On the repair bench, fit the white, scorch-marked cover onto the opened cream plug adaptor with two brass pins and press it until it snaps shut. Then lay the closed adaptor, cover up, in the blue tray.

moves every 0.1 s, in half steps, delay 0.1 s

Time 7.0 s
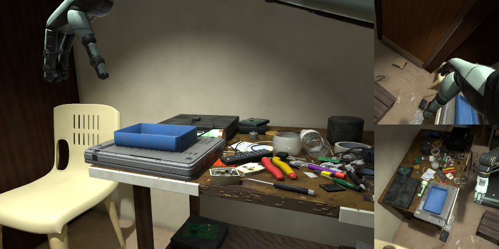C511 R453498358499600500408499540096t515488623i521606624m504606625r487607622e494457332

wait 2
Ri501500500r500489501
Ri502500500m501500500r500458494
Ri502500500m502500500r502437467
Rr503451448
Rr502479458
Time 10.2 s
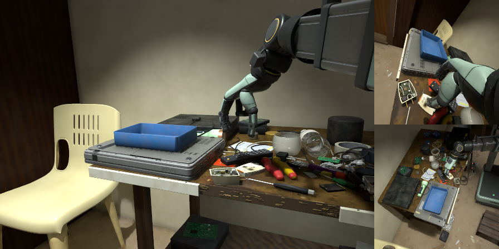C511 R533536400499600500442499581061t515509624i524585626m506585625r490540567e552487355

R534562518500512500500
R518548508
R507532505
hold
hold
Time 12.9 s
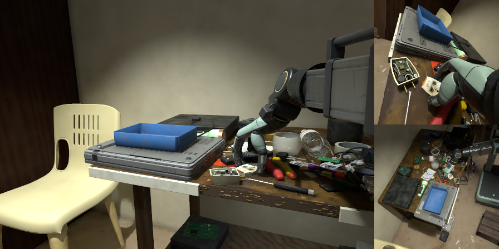C511 R539559402499600500447499585047t515515624i524576626m506577625r490540567e558507356

Rt500505499i500498499m500497499r500500499
Rt501515498i499496499m500493498r500500497
Rt501522497i499493499m500490498
Rt501521497i499491499r500500497
Rt501521496i499489498m500489497r500500497
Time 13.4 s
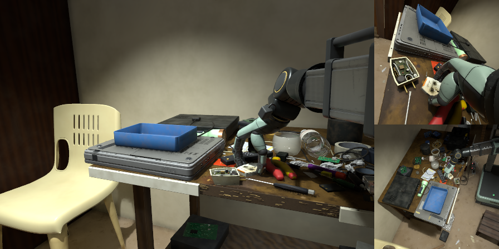C511 R539560402499600500448500585044t515516624i524575625m506576625r490540564e557507356

R498498501t501520496m499488497r500500497
R498486501r500500497
R497472500r500501497
R491450492500508500500
R480438483500516500500m500489497r500501497
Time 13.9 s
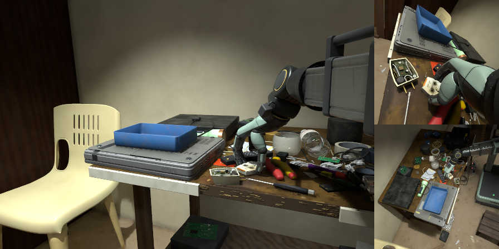C511 R539558402499600500448500585043t515517624i524574625m506576625r490541559e557506356

R458440470500530500500
R438454456502538499500
R430472450502546499500r500501499
R430486447500548500500
R439496455500548500500
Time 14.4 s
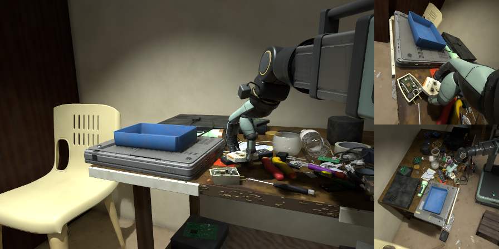C511 R531548396500600500465500594043t515517624i524574625m506576625r490542556e547498347

R449502463500546500500
R461506473500542500500
R473506481500534500500
R484504490501522502500
hold
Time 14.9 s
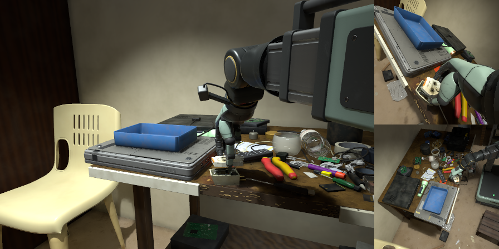C511 R522548389500600500495500600043t515517624i524574625m506576625r490543556e534498338

R496502498500504500500
hold
hold
hold
hold
R499502498500502500500
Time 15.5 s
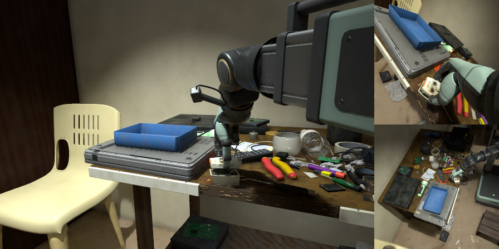C511 R521549388499600500500500600043t515517624i524574625m506576625r490543556e532499337

R499506498
R497508497
R497510497500502500500
R496508498
R497508500
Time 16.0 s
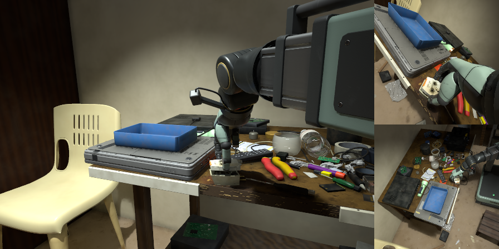C511 R521550388499600500501500600043t515517624i524574625m506576625r490543556e532500337

R497506500
R500506500
R500508500
R500508500
R498508501
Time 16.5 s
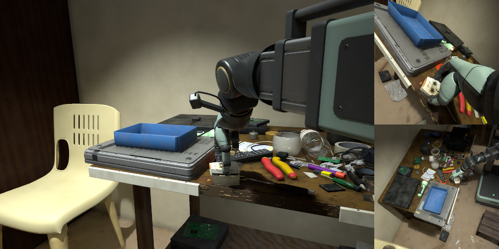C511 R521552388499600500502500600043t515517624i524574625m506576625r490543556e532501336

R497506500
R497506500
R500506500
R500506500
R500508500
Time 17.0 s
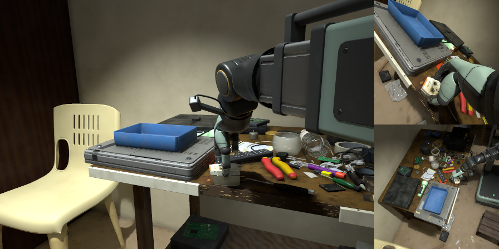C511 R521553388499600501502499600043t515517624i524574625m506576625r490543556e531502336

R500510500
R500512500
R500512500
R500514500
R500514500
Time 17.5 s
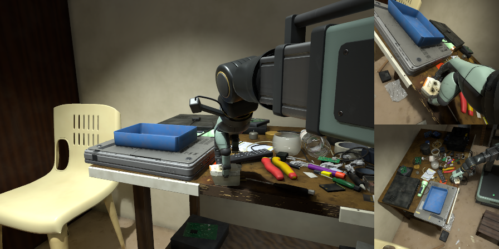C511 R521554388499600501501499600043t515516624i524573625m506576625r490543556e531503336

R497516500
R499518498
R498500501
hold
hold
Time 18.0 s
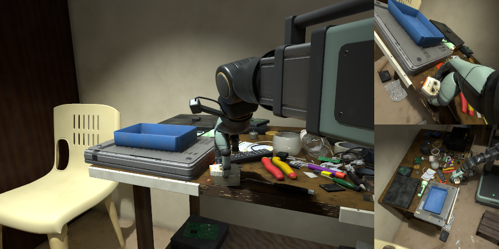C511 R521554388499600501502499600043t515516624i524573625m506575624r490543556e531503336

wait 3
R499490498
R499476498
R498454501
R497434503
R489414512
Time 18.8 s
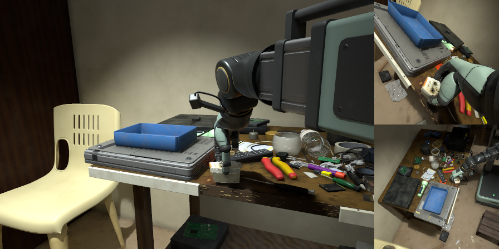C511 R521551388499600500502500600044t515516624i524573625m506576625r490543556e531500336

R479402521
R460398543
R441404563
R424424583
R413444595
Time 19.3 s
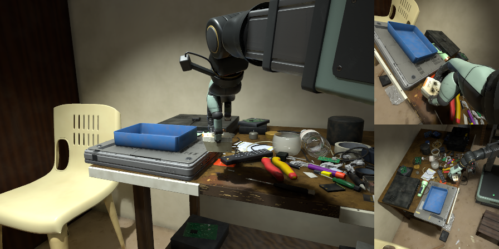C511 R516533393499600500502500600044t515516624i524573625m506576625r490543556e527486342

R404466603
R402480607
R398490608
R398496611
R396502609
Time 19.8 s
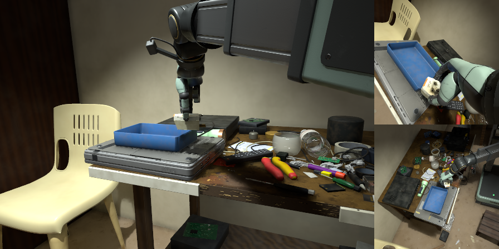C511 R497525413500600500502500600043t515516624i524573625m506576625r490543556e510479363

R398510608
R407524597
R421540583
R442552561
R459556541
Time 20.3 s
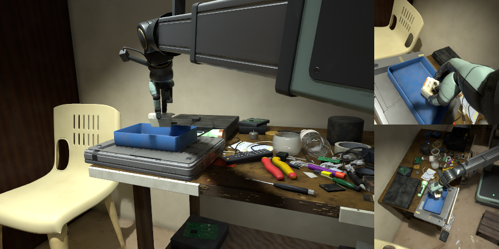C511 R478529433500600500502500600043t515516624i524573625m506576625r490543556e493481384

R477552523
R488542511
R495526504
hold
hold
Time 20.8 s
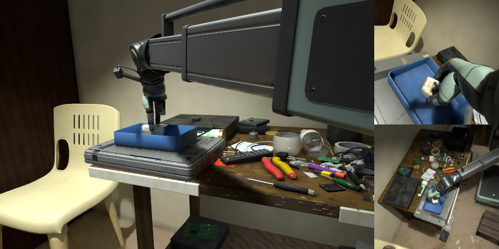C511 R473538439499600500501500600043t515516624i524573625m506576625r490543556e488489389

hold
hold
R499502498
R498506501
R498508501
R498510501
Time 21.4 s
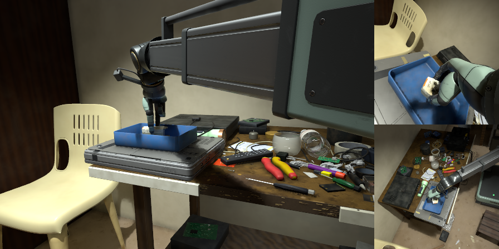C511 R473539439499600500502500600043t515516624i524573625m506576625r490543556e488490389

R499510498
R499510498
R499510498
R500510500
R500510500
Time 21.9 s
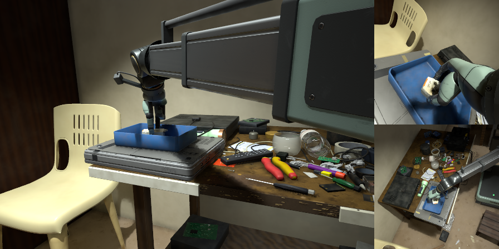C511 R473542439499600500502500600043t515516624i524573625m506576625r490543556e488492389

R500498500
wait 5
Rt501518497i499492499m500491498
R499496498t500508499i500497499m500496499
Rt500499500i500501500m500501500
hold
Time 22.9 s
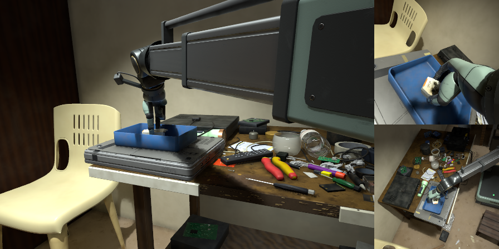C511 R473542439499600500502500600044t515516624i524574625m506576625r490543556e488492389

R500498500
Rt500499500i500501500m500501500
Rt500498500i500502500m500502500
Rt500495500i500507500m500506500r500499502
Rt500492500i500511500m500509500r500499505
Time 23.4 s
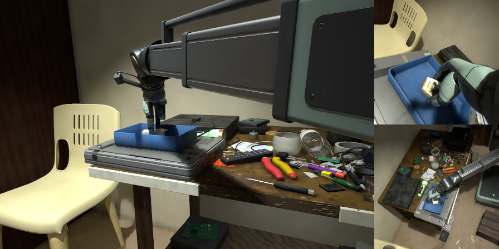C511 R473541439499600500502500600050t515513624i524577625m506579625r490543556e488492389

Ri500510500m500508500r500499505
R499496498r500499506
R499486498r500499505
R499472498r500499504
R500452500
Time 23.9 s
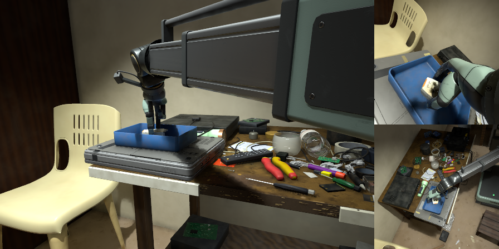C511 R473540439499600500502500600067t515505624i524588625m506588625r490540565e488491389

R500434500
R500414500
R500402500
R498400501
R498410501
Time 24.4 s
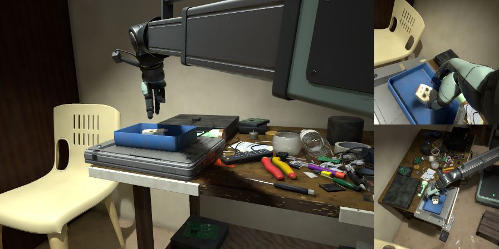C511 R473526439499600500502500600068t515505624i524588625m506588625r490540566e488480389

R499430498
R499448498
hold
hold
hold
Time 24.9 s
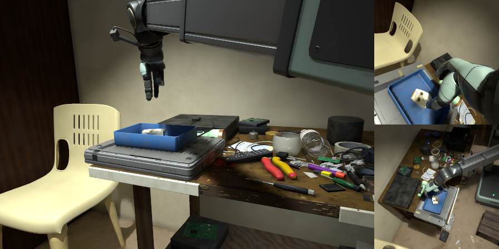C511 R473514439499600500502500600068t515505624i524588625m506588625r490540566e487469389

hold
hold
hold
hold
hold
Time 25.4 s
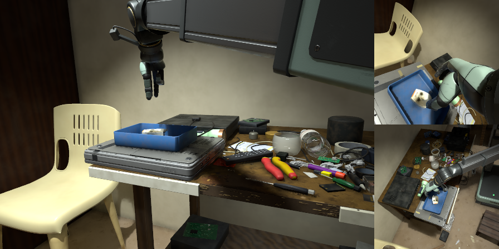C511 R473514439499600500502500600068t515505624i524588625m506588625r490540566e487468389

hold
hold
hold
hold
hold
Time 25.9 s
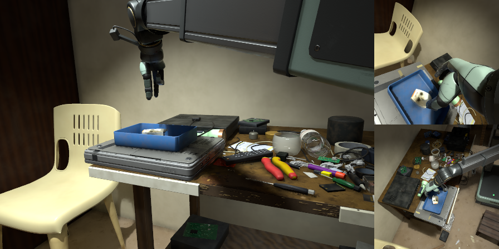C511 R473514439499600500502500600068t515505624i524588625m506588625r490540566e487468389

done
